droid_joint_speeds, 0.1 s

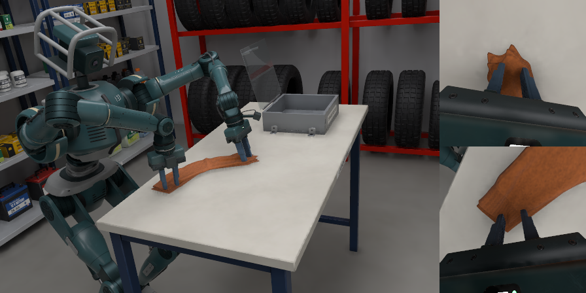R joints 117 13 -119 104 -63 63 -75, 383 -8 818, -6 4 -100, 46 89 1, 30. L joints 117 51 -125 104 -89 65 -123, 503 267 821, 24 2 -97, 11 -99 0, 30. Torso joints 245. Base. Camera 1259 -849 1410, -57 73 -37, 81 58 -11

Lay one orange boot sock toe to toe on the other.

[0.19, 0.12, 0.20, -0.06, 0.23, 0.30, -0.05, 0.70, 0.17, -0.03, 0.16, -0.19, 0.35, 0.36, 0.01, 0.70, -0.001, 0.000, 0.000, 0.00]
